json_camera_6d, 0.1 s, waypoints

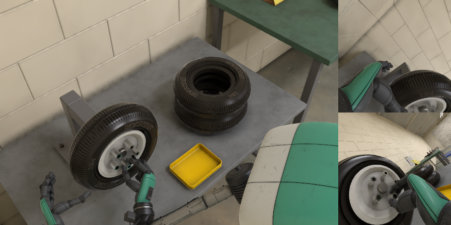R -131 169 1179, -65 -54 53, 68 -73 9, 10, tips 15 32 124, 24 58 126, 6 58 125, -10 41 57, -21 41 52. L -294 211 1087, 48 -65 58, 87 33 -36, 96, tips 15 21 118, 21 -115 119, 4 -115 120, -13 -116 117, -28 -113 96. Base. Camera 1208, -4 -67 -74
{"right": {"position": [-0.131, 0.169, 1.179], "rotation": [-0.337, -0.418, -0.843, 0.678, -0.730, 0.091], "gripper": 0.010, "thumb": [0.015, 0.032, 0.124], "index": [0.024, 0.058, 0.126], "middle": [0.006, 0.058, 0.125], "ring": [-0.010, 0.041, 0.057], "little": [-0.021, 0.041, 0.052]}, "left": {"position": [-0.294, 0.211, 1.087], "rotation": [-0.042, -0.683, -0.729, 0.875, 0.328, -0.358], "gripper": 0.096, "thumb": [0.015, 0.021, 0.118], "index": [0.021, -0.115, 0.119], "middle": [0.004, -0.115, 0.120], "ring": [-0.013, -0.116, 0.117], "little": [-0.028, -0.113, 0.096]}, "base": [0.000, 0.000, 0.000]}

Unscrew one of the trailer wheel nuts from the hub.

{"right": {"position": [-0.131, 0.170, 1.179], "rotation": [-0.539, -0.157, -0.827, 0.533, -0.824, -0.191], "gripper": 0.000, "thumb": [0.015, 0.044, 0.120], "index": [0.022, 0.049, 0.123], "middle": [0.006, 0.052, 0.123], "ring": [-0.010, 0.042, 0.056], "little": [-0.021, 0.041, 0.052]}, "left": {"position": [-0.294, 0.211, 1.087], "rotation": [-0.032, -0.686, -0.727, 0.873, 0.335, -0.355], "gripper": 0.096, "thumb": [0.015, 0.020, 0.118], "index": [0.021, -0.114, 0.119], "middle": [0.004, -0.115, 0.120], "ring": [-0.013, -0.115, 0.117], "little": [-0.028, -0.112, 0.097]}, "base": [0.000, 0.000, 0.000]}
